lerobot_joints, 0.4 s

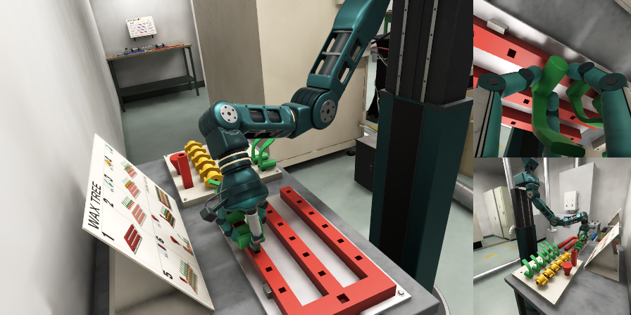R joints -16 35 73 37 -96 115, 536 195 934, -4 -3 -100, -1 -100 3, 35, tips 0 -23 153, 24 14 155, -23 14 154. Torso joints 746. Base. Camera 688 685 1369, -26 -86 -44, -93 34 -13
{"j1.pos": -15.7, "j2.pos": 34.9, "j3.pos": 73.1, "j4.pos": 37.3, "j5.pos": -96.2, "j6.pos": 115.1, "grip.pos": 24, "thumb_x.pos": 0.0, "thumb_y.pos": -22.8, "thumb_z.pos": 153.5, "index_x.pos": 24.0, "index_y.pos": 13.9, "index_z.pos": 154.8, "middle_x.pos": -23.5, "middle_y.pos": 13.5, "middle_z.pos": 154.5, "t1.pos": 745.5, "forward.pos": 0.0, "left.pos": 0.0, "turn_left.pos": 0.0}

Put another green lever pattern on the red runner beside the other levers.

{"j1.pos": -15.8, "j2.pos": 34.9, "j3.pos": 72.7, "j4.pos": 36.9, "j5.pos": -95.9, "j6.pos": 115.3, "grip.pos": 14, "thumb_x.pos": 0.0, "thumb_y.pos": -6.9, "thumb_z.pos": 146.9, "index_x.pos": 17.2, "index_y.pos": 10.0, "index_z.pos": 152.7, "middle_x.pos": -17.1, "middle_y.pos": 9.9, "middle_z.pos": 152.5, "t1.pos": 745.5, "forward.pos": 0.0, "left.pos": 0.0, "turn_left.pos": 0.0}
